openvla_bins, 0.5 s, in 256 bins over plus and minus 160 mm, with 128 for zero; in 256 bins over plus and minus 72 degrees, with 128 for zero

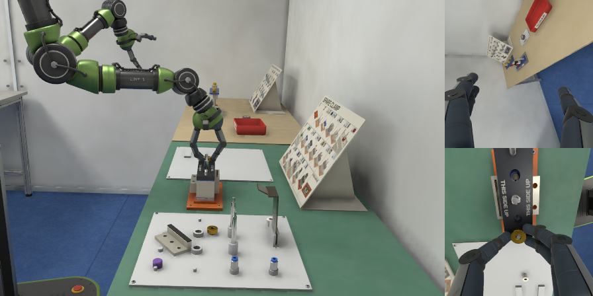R -48 25 1238, -4 96 28, -100 -2 -6, 19, tips 0 -21 146, 12 15 147, -12 16 147. L -338 -420 1789, 53 31 79, -35 93 -13, 126, tips 0 75 145, 12 -74 147, -12 -74 147. Base. Camera 1282, 4 -96 -28

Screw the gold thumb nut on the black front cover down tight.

128 128 128 125 195 147 1 128 142 122 128 118 124 128 118 124 128 128 128 128 128 128 255 128 128 128 128 128 128 128 128 128 128 128 128
